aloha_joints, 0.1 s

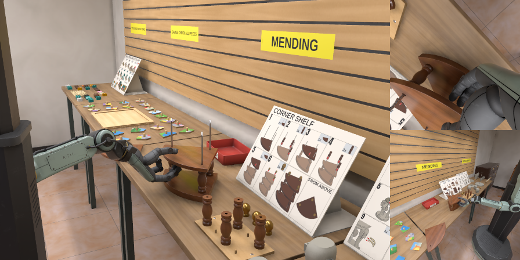R joints 53 -11 107 -20 -42 -156, 330 -471 111, 36 -93 8, 2 -7 -100, 42, tips 20 25 149, 31 87 150, 8 87 149, -13 48 80. Torso joints 668. Base. Camera -853 -311 576, 94 -18 -29, -19 -98 0
[0.925, -0.191, 1.874, -0.351, -0.730, -2.728, 0.37, 0.020, 0.025, 0.149, 0.031, 0.087, 0.150, 0.008, 0.087, 0.149, -0.013, 0.048, 0.080, 0.668, 0.000, 0.000, 0.000]

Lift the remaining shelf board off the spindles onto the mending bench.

[0.926, -0.191, 1.875, -0.350, -0.730, -2.730, 0.33, 0.020, 0.029, 0.149, 0.031, 0.083, 0.150, 0.008, 0.084, 0.149, -0.013, 0.048, 0.080, 0.668, 0.000, 0.000, 0.000]
